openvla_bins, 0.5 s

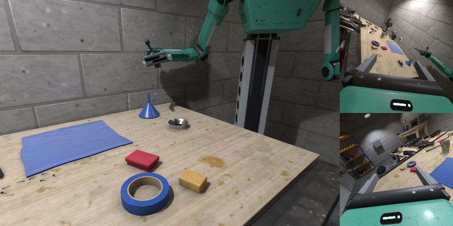R -55 -238 839, 18 39 -90, -95 29 -7, 110. L 577 -172 563, -99 10 -5, -11 -67 74, 110. Camera 323, -1 -95 -31

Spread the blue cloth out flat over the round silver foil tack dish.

102 190 92 146 164 180 181 128 128 128 128 128 128 255
